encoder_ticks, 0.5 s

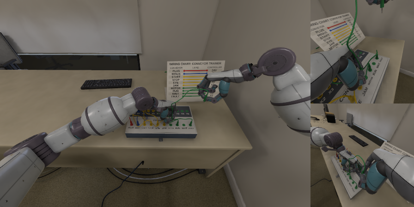R joints 60 54 -15 120 85 -82 14, 611 -230 269, -21 30 -93, 82 58 0, 0, tips 25 44 133, 27 68 135, 9 56 78. L joints 76 33 -62 111 57 -59 31, 631 -97 86, -21 -30 -93, -75 66 -4, 0, tips 24 -44 133, 27 -69 135, 9 -55 79. Torso joints 414. Base. Head 0 45. Camera 225 0 628, 71 0 -71, 0 -100 0
2732,2658,1879,3412,3017,1111,2208,0,25,44,133,27,68,135,9,56,78,2913,2419,1344,3312,2696,1376,2403,0,24,-44,133,27,-69,135,9,-55,79,414,0,0,2048,2047,2561

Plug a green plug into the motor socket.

2630,2687,1925,3382,3017,1156,2131,0,28,62,124,31,51,124,9,56,79,2904,2425,1344,3330,2684,1373,2415,0,27,-61,124,31,-52,125,9,-55,79,414,0,0,2048,2048,2561
